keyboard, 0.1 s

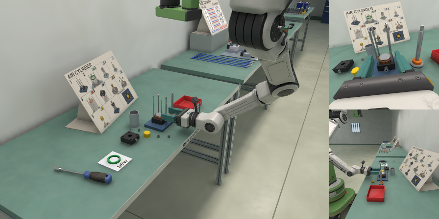R 16 613 1177, -86 5 51, 51 0 86, 59. Base. Camera 684, 0 45 89, 100 -1 0

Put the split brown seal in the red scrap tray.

> a7 f3 w4
